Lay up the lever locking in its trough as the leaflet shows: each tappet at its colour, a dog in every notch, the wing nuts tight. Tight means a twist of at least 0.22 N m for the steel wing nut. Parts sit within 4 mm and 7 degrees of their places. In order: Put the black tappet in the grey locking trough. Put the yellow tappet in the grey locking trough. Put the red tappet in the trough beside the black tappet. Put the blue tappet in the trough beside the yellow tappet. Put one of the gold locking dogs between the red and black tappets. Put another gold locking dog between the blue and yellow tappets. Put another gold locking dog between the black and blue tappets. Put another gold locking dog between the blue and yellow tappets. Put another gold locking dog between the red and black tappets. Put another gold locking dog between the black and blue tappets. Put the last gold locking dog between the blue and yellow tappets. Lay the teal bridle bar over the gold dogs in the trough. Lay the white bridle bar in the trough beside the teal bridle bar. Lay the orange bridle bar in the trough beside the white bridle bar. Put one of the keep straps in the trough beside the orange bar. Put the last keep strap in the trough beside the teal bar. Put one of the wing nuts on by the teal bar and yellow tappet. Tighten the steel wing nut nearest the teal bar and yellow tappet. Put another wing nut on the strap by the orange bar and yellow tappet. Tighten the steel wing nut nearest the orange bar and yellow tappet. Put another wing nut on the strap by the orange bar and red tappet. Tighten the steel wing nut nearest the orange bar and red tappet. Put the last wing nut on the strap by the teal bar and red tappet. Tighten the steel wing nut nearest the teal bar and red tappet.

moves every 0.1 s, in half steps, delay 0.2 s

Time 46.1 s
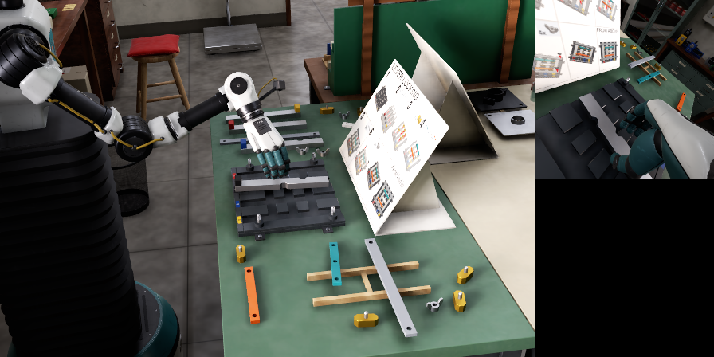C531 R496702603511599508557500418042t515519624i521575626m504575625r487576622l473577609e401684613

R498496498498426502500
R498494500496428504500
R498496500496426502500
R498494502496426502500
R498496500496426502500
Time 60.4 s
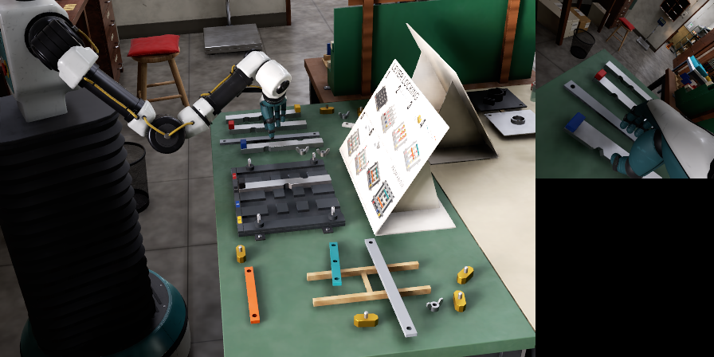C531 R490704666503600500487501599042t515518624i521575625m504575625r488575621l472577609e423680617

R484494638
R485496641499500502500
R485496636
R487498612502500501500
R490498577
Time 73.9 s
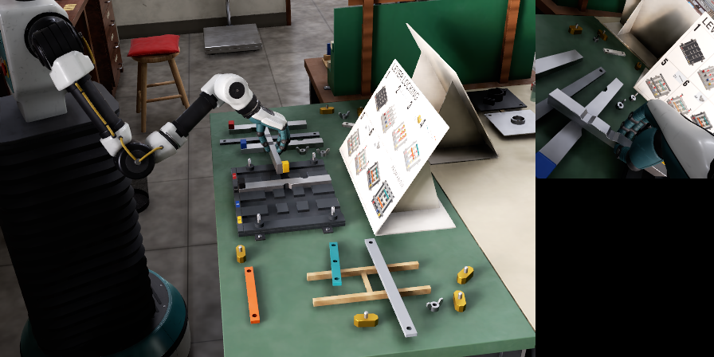C531 R493708642500600500598500521010t515533624i521558626m505558625r487558623l472554609e403694609

Rr501495498
hold
R497496501501502498500
R494496500502502488500
R487494500504502476500
R484494499505500466500
R480496497507500462500
R480496497508500458500
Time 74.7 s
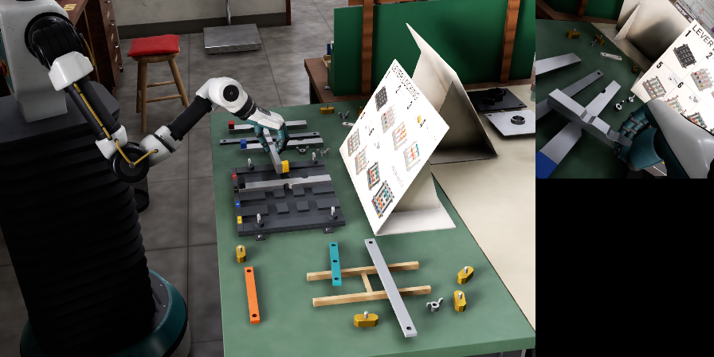C531 R492708642512599502597487520010t515533624i520558626m505559625r488558622l473554609e396697606

R480498497511500457500
R482498496509500456500
R482500496509502456500
R484502497508502458500
R484502499510500459500
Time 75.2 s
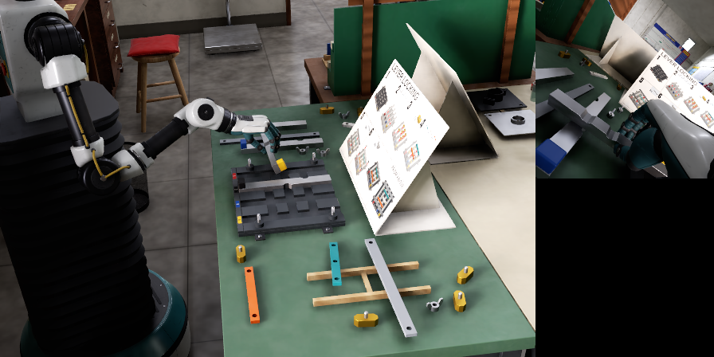C531 R489708641546589509587454518010t516533624i520558626m505558625r488558622l473554609e377700599

R485502499508500465500
R488502498506500470500
R491502501503500478500
R495502502502498488500
R497500503
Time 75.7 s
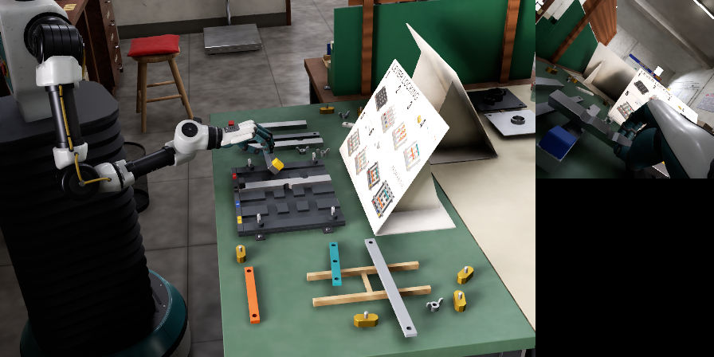C531 R487709641567573513572432515010t516533624i520558626m505558625r488558622l473554609e368699594

Ri500483493m499494498r500495498
hold
Rt502524490i500485494m500495498r500496498
Rt501510497i499494498m501498499r501498499
R499496502t500499500i499501500m501501500r501501500l500501500
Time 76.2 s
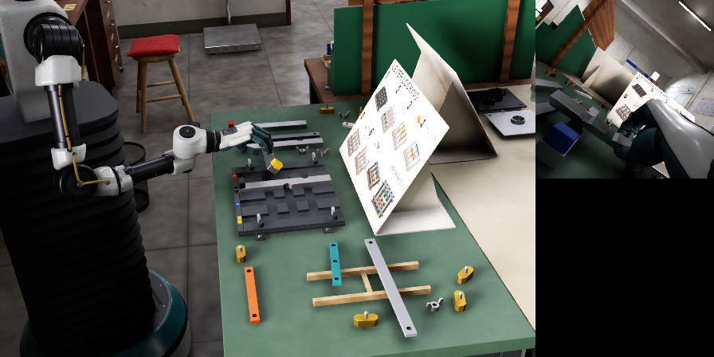C531 R487709641569571514569429515010t516533624i521558626m503558625r487557622l473554609e368698591

Rt500498500i499503500m501503500r500503500l500503500
Rt500496500i500505500m500505500r500505500l500505500
Rt500494499i500510499m500508500r500510500l500513500
R499496502i500507499r500508500l500511500
hold
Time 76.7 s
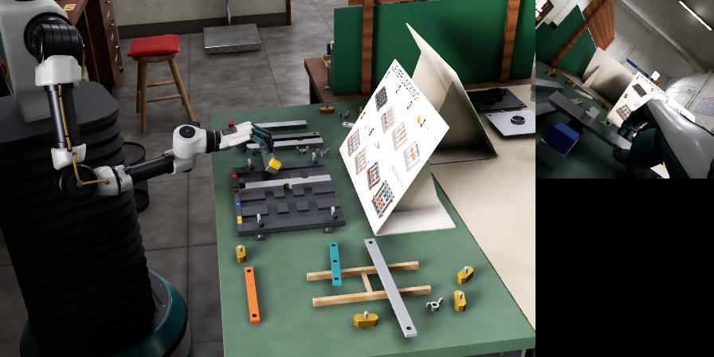C531 R486709641569571514569430515020t515526625i520562626m505562625r488561622l473557609e368698591

Rt500504499i501500500l500504500
R496490501t500506499
R489486501t500507499l500502500
R485482499t500508499
R482482498t500508499
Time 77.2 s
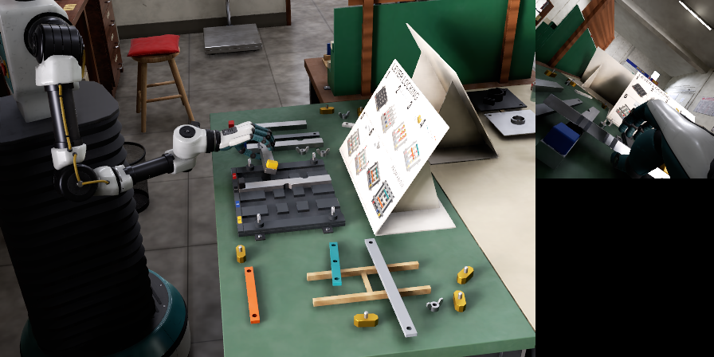C531 R486708641569571514569430515031t515521624i521567625m505567625r488568622l473569609e368698591

R484482499t500508499
R484482497t500502500
R492480497499502508500t500499501
R500482500495502520500
R508482507493502532500t500498501
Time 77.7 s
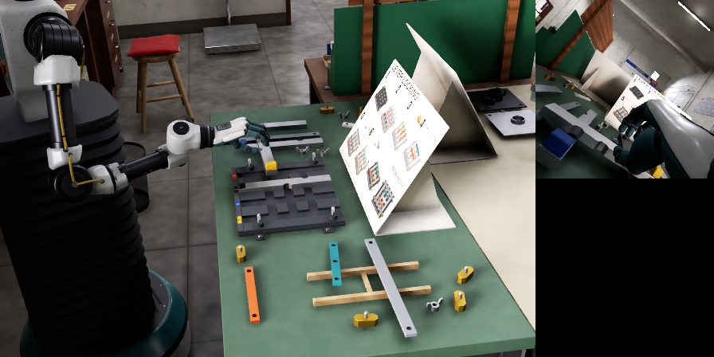C531 R483705640569571514570430515023t515529623i521567625m505567625r488568622l473569609e365698590

R513482511491500544500
R515482512489498556500
R518484510486498565500
R520488509485498569500
R520494509483500566500
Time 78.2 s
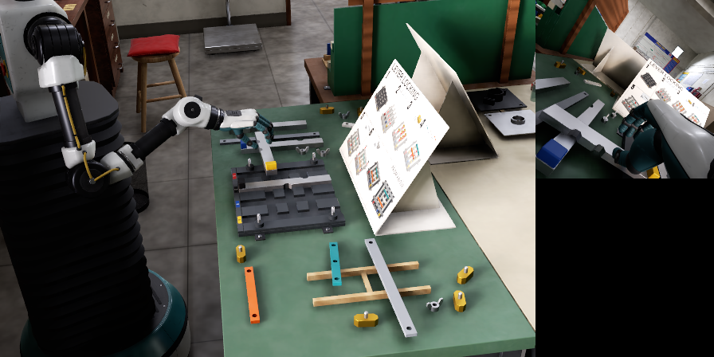C531 R484702641542590509588457518026t515527625i521567625m505567625r488568622l473569609e375700597

R516496508487500557500
R506498506492500535500
hold
hold
hold
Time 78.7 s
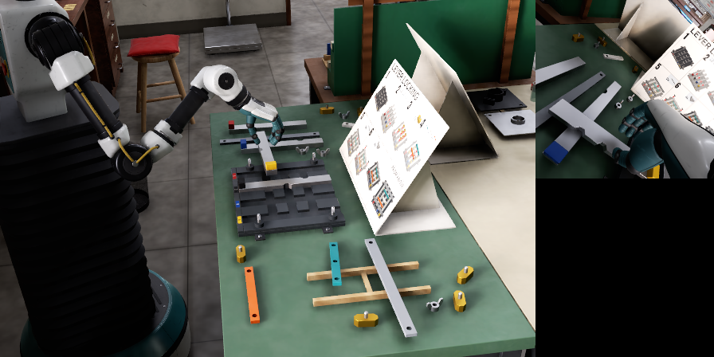C531 R487702643500600500598500521026t515527625i521567625m505567625r488568622l473569609e401695608

R498496499t500499500i500501500m499501500r500501500l500501500
R500496500500504500500t500492500i500508500m499508500r500508500l500508500
R502494501498508499500
R501494503498508499500m500506500r500506500
hold
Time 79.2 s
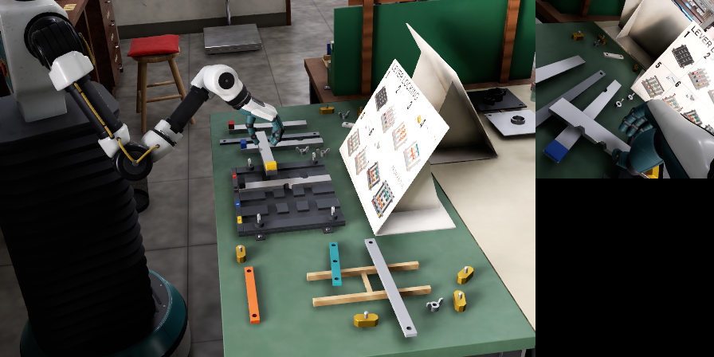C531 R487701642500600500598500519033t515523625i521571625m504571625r488572622l473573609e401695608

R498496499500502500500
R498496499
hold
hold
hold
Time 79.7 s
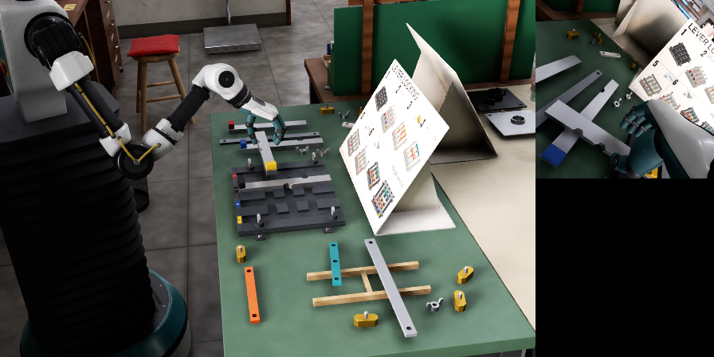C531 R487701642500600500599500516041t515519625i521575625m504575625r488575622l473577609e402695610

R497508501
R497520501
R496536501
R497542503499500497500
R497538503
R497526501
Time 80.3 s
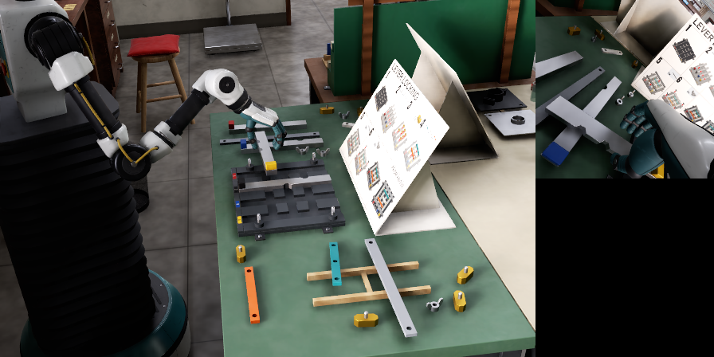C531 R487707642500600499599500516041t515519625i521575625m504575625r488575622l473577609e398696610

R497512501
R497506501
hold
hold
hold
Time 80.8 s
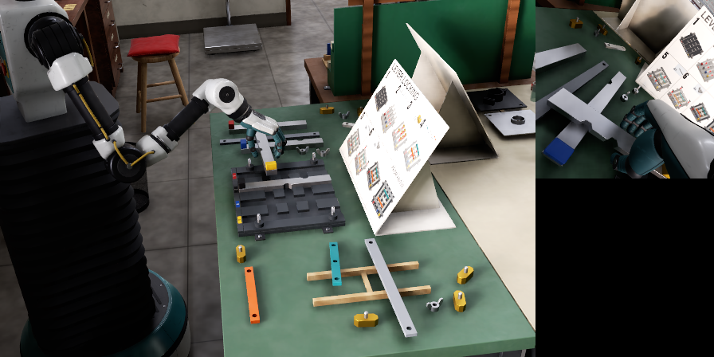C531 R487712642501600499599499516041t515519625i521575625m504575625r488575622l473577609e396697610

Rt500506500i500495500m500495500r500495500l500495500
hold
Rt500506500i500495500m500495500r500495500l500495500
Rt500505500i500495500m500495500r500495500l500495500
Rt500505500i500495500m500495500r500495500l500495500
Ri499500500m500499500r500495500l500495500
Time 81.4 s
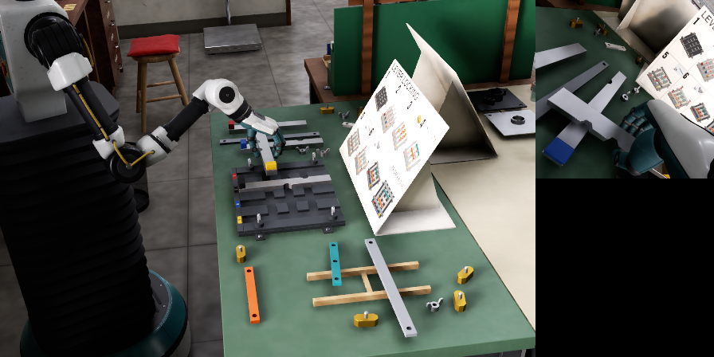C531 R487712642501600499599499516030t515525625i521570625m504570625r488570622l473572609e396697610

Rt500508498i500496499m500498499r500499500l500496500
Rt502525491i499488496m500494497r500496499
Rt504539483i499479493m501489496r500494498
Rt505541479i499477491m501487495r500493498
Rt505541480i500476492l500499500
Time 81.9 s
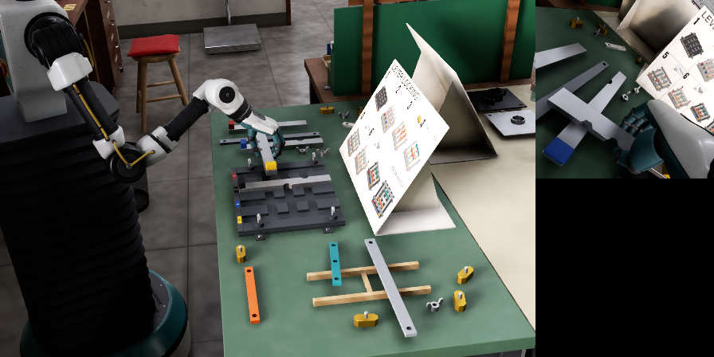C531 R487712642501600499599500516025t515528624i521568625m504568625r487568622l472566609e396697610

Rm500486496r501493498l500498500
Rm500486495
Ri498476491
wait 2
R497492501
R498490499
R498482499
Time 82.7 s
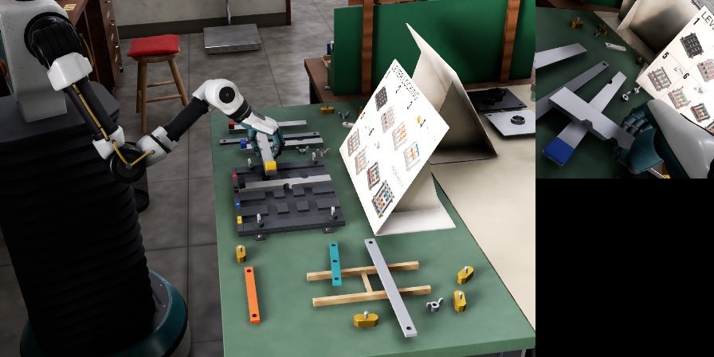C531 R487712642501600499599499516024t515529624i520568625m503568625r488568622l472564609e396697610

R499474497501504498500
R502460482501514498500
R505452460501526498500
R511454438500536500500
R512468428502544501500
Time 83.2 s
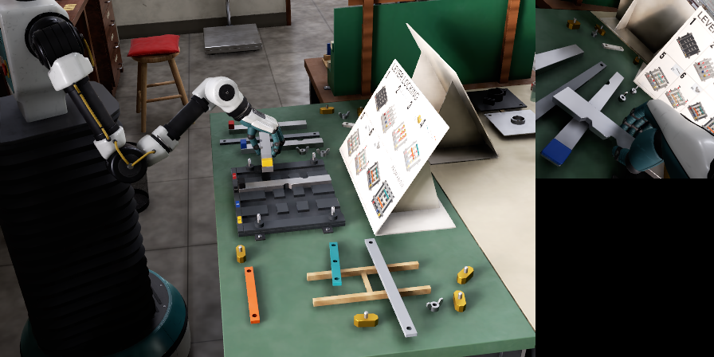C531 R487708640501600499599499511023t517529624i520568625m503567625r488566621l472564609e398696608

R513482426502546501500t502541479i500475491m501488495
R511490425501546498500
R511490425501546498500
R511490425501548498500
R513490426503548499500t501540479
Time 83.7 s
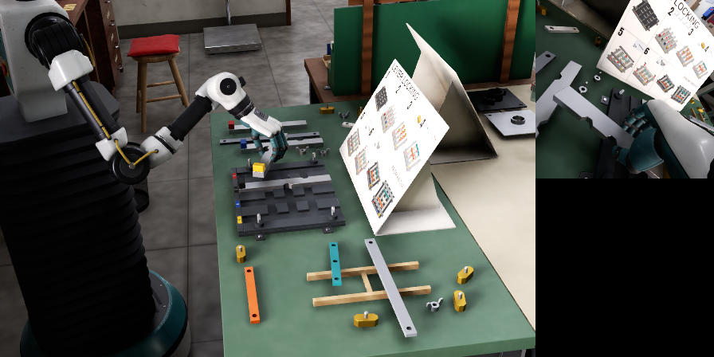C531 R491704623501600501597499475023t517529624i520568625m503567625r488566621l472564609e402691596

R513490426501546498500
R511490425501546498500
R511490425501546498500
R511490425501548498500t500540480
R511490425501546498500
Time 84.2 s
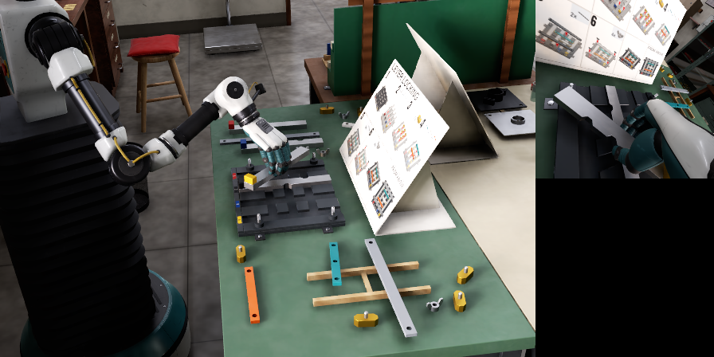C531 R494704606502600502582500443023t517529624i520568625m503567625r488566621l472564609e405687588

R510490427501546498500
R511490425501546498500
R511490425501546498500
R511488425501546498500
R511490425501548498500
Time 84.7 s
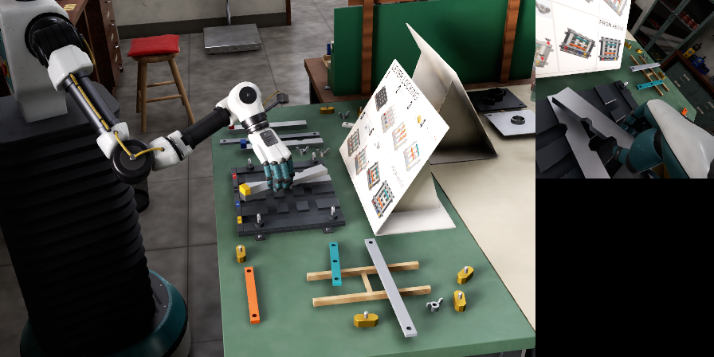C531 R498705586504600502551500414023t516529624i520568625m503567625r488566621l472564609e410679581

R510494429499546497500
R507502443498536499500t500540480
R503504461498524499500
R500502481
R498498493
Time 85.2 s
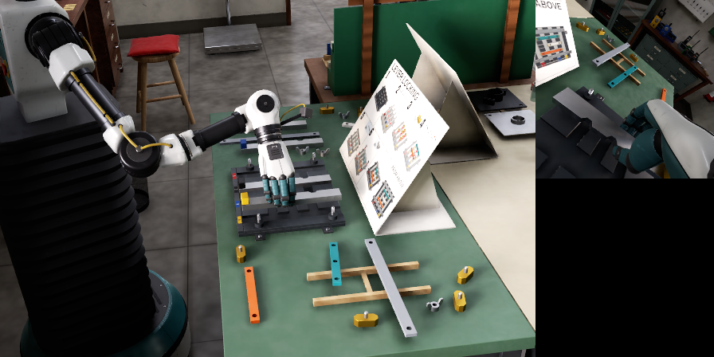C531 R501705571505600501520500402023t516529624i520568625m503567625r488566621l472564609e415675581

hold
hold
hold
hold
hold
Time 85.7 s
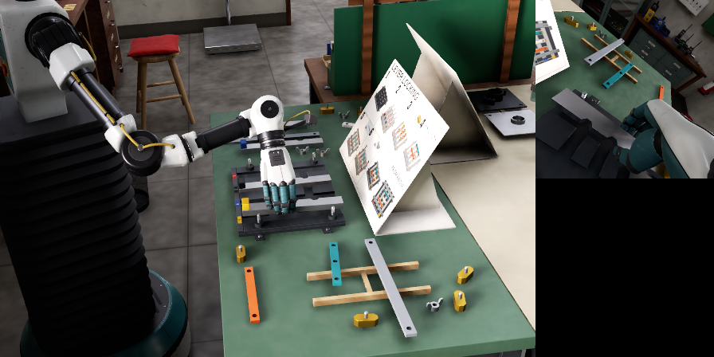C531 R501707568505600501515500401023t515529624i520568625m503567625r488567621l472564609e415675581

hold
R496488501
Rt500539481m501487495
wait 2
R497488501501500498500
R497488503501498492500
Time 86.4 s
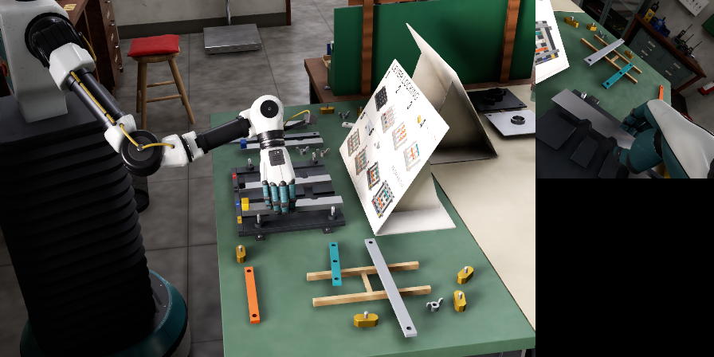C531 R501707568505600500515500401024t515529624i520568625m503567625r488567622l472564609e415675581

R494490504500496487500
R492496504499496489500
R494500504
R497502503
R497504501
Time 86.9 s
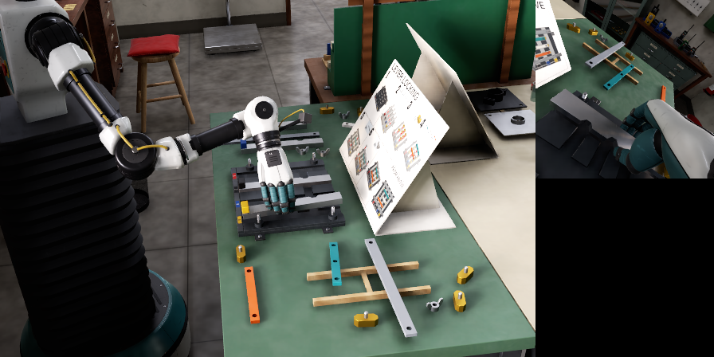C531 R501708569511599501517499401024t514529624i520568625m504568625r488567622l472564609e412675578

R497500501
R497498501
R496496499
R497494497
R498492495
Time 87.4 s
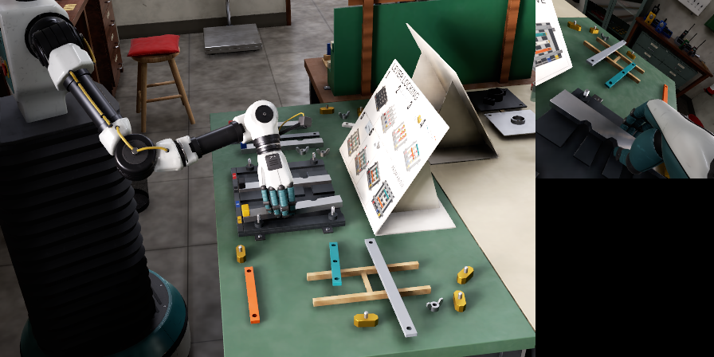C531 R501710569511599501517499402024t514529624i520568625m504568625r488567622l472564609e412676578

R498490495
R497492497
R496494499500500500500
R495496502499500502500
R494496504
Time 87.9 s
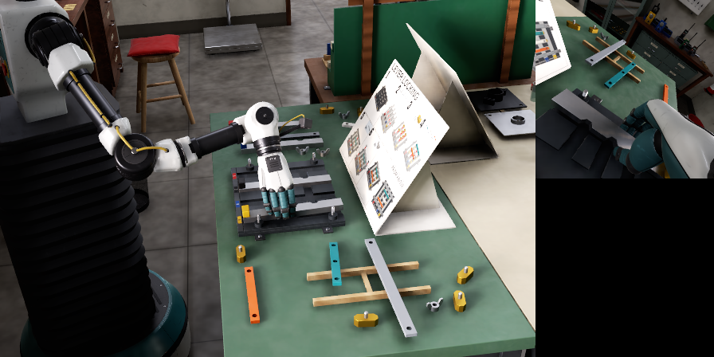C531 R501711568511599501517499401024t515529624i520568625m504567625r488567621l472564609e412676578

R494496504499498502500
R495496502
R496498501
hold
hold
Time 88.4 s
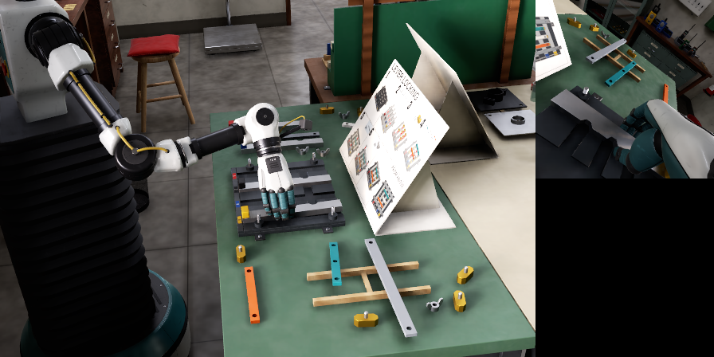C531 R501712568510600500517499402024t514529624i520568625m504567625r488567621l472564609e412676579

R496500501t499530488i501482494m501491497r500496499
Rt499509498i500495499m500497499r500499500
R495498502t500499500i500501500m500501500r500501500l500501500
R496496501t500497500i499504500m500504500r500504500l500504500
R497494503t500494499i499505499m500505500r500505500l500507500
R497490501t500489499i500509499m500510500r500509500l500512500
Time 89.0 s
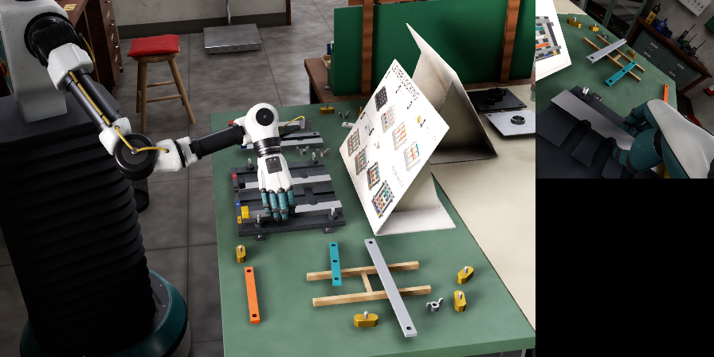C531 R501712568510600501517499402027t515527625i520569626m504568625r487568622l472564609e412676579

R499480504t500491500i501505500m500506501r500505500l500510500
R497470508500498500500t500496500i501501500m500502500
R495464532499480502500
R492464561499458502500m500498500
R487472587499438502500
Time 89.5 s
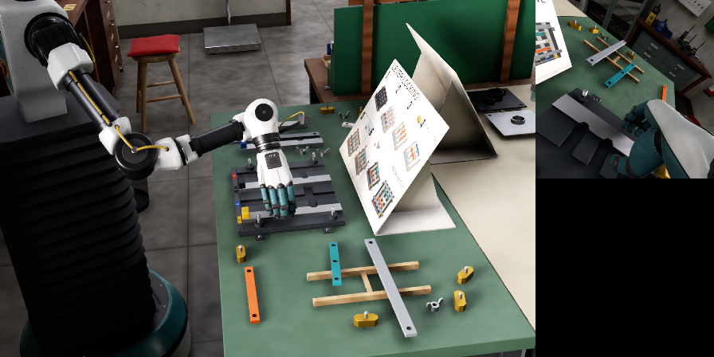C531 R500708569509600501519499402044t515517624i520576625m504576625r487575622l472577609e412676578

R486482601499430502500
R484492607501426503500
R486496609499424502500
R486498607499424502500
R488498608499426502500
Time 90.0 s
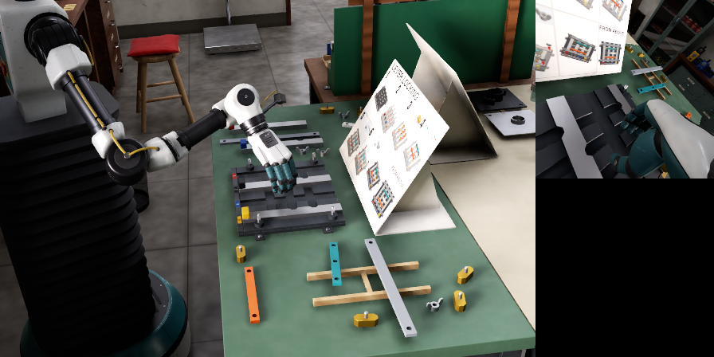C531 R497704593506600504570499429042t515518624i520575625m504575625r487575622l472577609e406679577

R487496610499426502500
R487496610500426500500
R487496610500424500500
R488496608500426500500
R487496605500426500500
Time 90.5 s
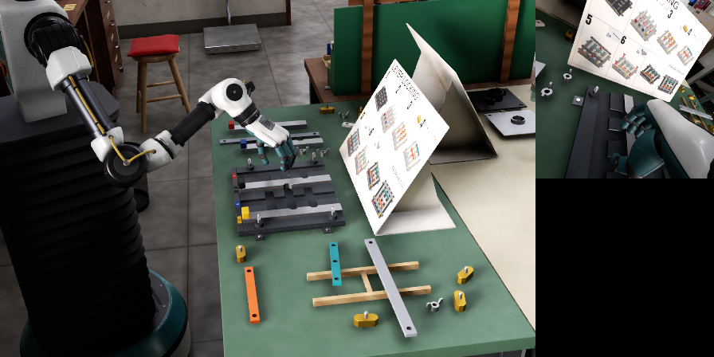C531 R495704617502600505597499477042t515518624i520575625m504575625r487575622l472577609e403685583

R487496605498426499500
R487498605498424499500
R486498607498426499500
R484498607498426499500
R484496607499426497500
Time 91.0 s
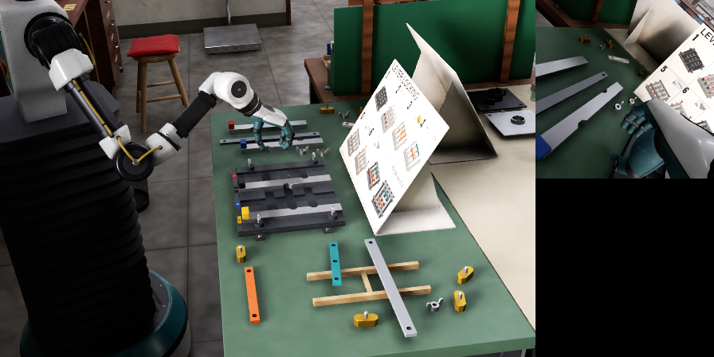C531 R492704642499600503592500538042t515518624i520575625m504575625r487575622l472577609e405690598

R486498607499426497500
R486498607501426498500
R486498609500424500500
R484498607499424497500
R484496607499426497500
